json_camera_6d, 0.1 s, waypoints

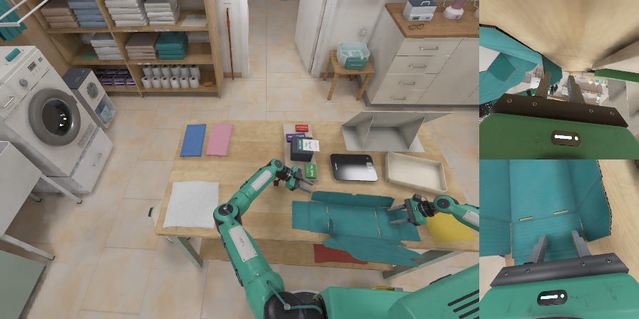R 709 264 1110, -61 39 69, 13 -81 57, 50. L 348 138 1184, 87 47 14, 33 -77 54, 34. Base. Camera 1988, -5 -58 -81
{"right": {"position": [0.709, 0.264, 1.110], "rotation": [-0.784, -0.436, -0.442, 0.129, -0.811, 0.571], "gripper": 0.050}, "left": {"position": [0.348, 0.138, 1.184], "rotation": [-0.357, 0.428, 0.830, 0.329, -0.775, 0.540], "gripper": 0.034}, "base": [0.000, 0.000, 0.000]}

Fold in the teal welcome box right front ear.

{"right": {"position": [0.709, 0.272, 1.117], "rotation": [-0.791, -0.432, -0.434, 0.129, -0.810, 0.572], "gripper": 0.051}, "left": {"position": [0.370, 0.137, 1.183], "rotation": [-0.359, 0.427, 0.830, 0.327, -0.775, 0.540], "gripper": 0.032}, "base": [0.000, 0.000, 0.000]}
